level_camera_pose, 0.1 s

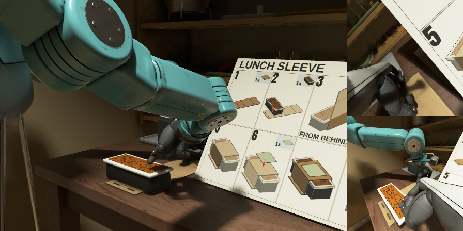R -45 243 775, -63 76 16, 25 0 97, 0, tips 21 44 80, 18 47 124, 6 44 74. L 48 296 954, -9 99 -9, -70 -12 -71, 26, tips 17 -19 107, 16 -75 108, 7 -43 75. Base. Camera 310, 0 19 98, 100 1 0
R489561444437576516525500597000t500500500i500500500m500500500 L512574489491599491430488429026t500500500i500500500m500500500 B500500500

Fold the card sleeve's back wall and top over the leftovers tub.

R489563444 L512576488491599491430488429026
